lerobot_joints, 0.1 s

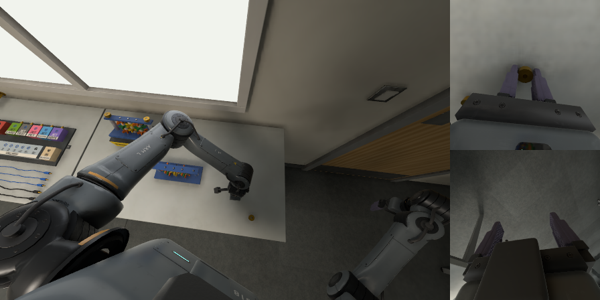R joints 19 25 15 80 -3 -100 -14, 501 -584 182, -2 -33 -94, -11 -94 33, 94. L joints 65 9 -116 94 -62 -26 104, 306 18 17, 0 0 -100, 94 35 0, 29. Torso joints 542. Base. Head 28 69. Camera 210 26 850, 32 17 -93, 46 -89 0
{"right_j1.pos": 19.4, "right_j2.pos": 25.1, "right_j3.pos": 15.1, "right_j4.pos": 80.4, "right_j5.pos": -2.8, "right_j6.pos": -100.1, "right_j7.pos": -13.6, "right_grip.pos": 100, "left_j1.pos": 65.2, "left_j2.pos": 9.3, "left_j3.pos": -115.6, "left_j4.pos": 93.6, "left_j5.pos": -61.7, "left_j6.pos": -26.3, "left_j7.pos": 103.5, "left_grip.pos": 31, "t1.pos": 542.4, "forward.pos": 0.0, "left.pos": 0.0, "turn_left.pos": 0.0, "pan.pos": 27.6, "tilt.pos": 68.7}

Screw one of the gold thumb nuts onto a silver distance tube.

{"right_j1.pos": 19.3, "right_j2.pos": 25.1, "right_j3.pos": 15.2, "right_j4.pos": 80.4, "right_j5.pos": -2.8, "right_j6.pos": -100.1, "right_j7.pos": -13.6, "right_grip.pos": 100, "left_j1.pos": 65.1, "left_j2.pos": 9.6, "left_j3.pos": -115.6, "left_j4.pos": 94.0, "left_j5.pos": -61.3, "left_j6.pos": -26.6, "left_j7.pos": 103.3, "left_grip.pos": 25, "t1.pos": 542.4, "forward.pos": 0.0, "left.pos": 0.0, "turn_left.pos": 0.0, "pan.pos": 27.6, "tilt.pos": 68.7}
